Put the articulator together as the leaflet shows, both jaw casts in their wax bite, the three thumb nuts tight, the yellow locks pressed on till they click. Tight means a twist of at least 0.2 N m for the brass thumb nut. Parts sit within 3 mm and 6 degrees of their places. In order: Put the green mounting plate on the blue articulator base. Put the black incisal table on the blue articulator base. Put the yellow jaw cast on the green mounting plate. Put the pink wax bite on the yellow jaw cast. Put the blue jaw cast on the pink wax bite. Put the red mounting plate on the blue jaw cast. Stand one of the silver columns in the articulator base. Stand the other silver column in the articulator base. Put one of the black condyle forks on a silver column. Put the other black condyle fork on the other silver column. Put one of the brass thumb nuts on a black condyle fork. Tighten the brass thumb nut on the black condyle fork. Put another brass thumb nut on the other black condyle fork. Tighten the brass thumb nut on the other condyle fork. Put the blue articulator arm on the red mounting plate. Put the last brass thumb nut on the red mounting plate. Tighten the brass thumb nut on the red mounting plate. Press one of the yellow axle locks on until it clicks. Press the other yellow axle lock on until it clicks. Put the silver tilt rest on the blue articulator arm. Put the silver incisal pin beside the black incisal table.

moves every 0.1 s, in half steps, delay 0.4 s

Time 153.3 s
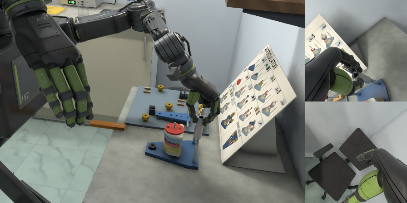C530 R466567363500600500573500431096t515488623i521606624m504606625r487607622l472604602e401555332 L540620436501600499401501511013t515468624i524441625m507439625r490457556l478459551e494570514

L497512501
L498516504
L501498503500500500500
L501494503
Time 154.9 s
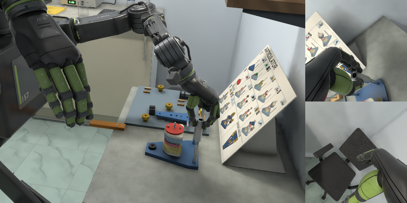C530 R466567363500600500573500431096t515488623i521606624m504606625r487607622l472604602e401555332 L540623436501600499401501512012t515468624i523442625m507439625r490457556l478459551e495572515

L498510504
hold
hold
L496498503
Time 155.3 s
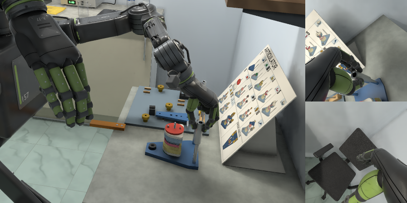C530 R466567363500600500573500431096t515488623i521606624m504606625r487607622l472604602e401555332 L540625436501600499401501512012t516467624i524441626m506439625r490457556l478459551e495573515

hold
hold
L499502502
L498514499503500499500t500489497i499507497
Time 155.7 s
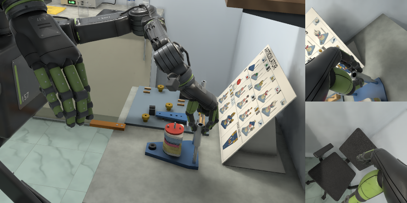C530 R466567363500600500573500431096t515488623i521606624m504606625r487607622l472604602e401555332 L540627436501600499401501512012t516467624i524441626m506439625r490457556l478459551e495574515

L495530497505500498500
L496538500505500498500
L497542501
L497544501e504520497
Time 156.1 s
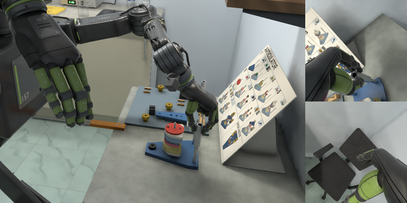C530 R466567363500600500573500431096t515488623i521606624m504606625r487607622l472604602e401555332 L540627436501600499401501512012t516467624i524441626m506439625r490457556l478459551e495574515

L496542503e503518499
L496532503e503514495
L496522503
hold
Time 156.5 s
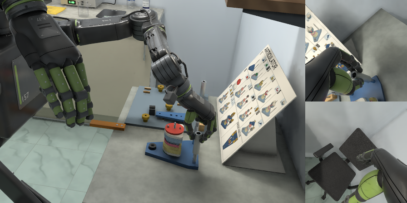C530 R466567363500600500573500431096t515488623i521606624m504606625r487607622l472604602e401555332 L539635436502600503401502512012t515467624i524442625m506439625r490457556l478459551e496578513

hold
hold
L497498501t501495499i499503499m500503499
Lt500501500i500501500m500501500
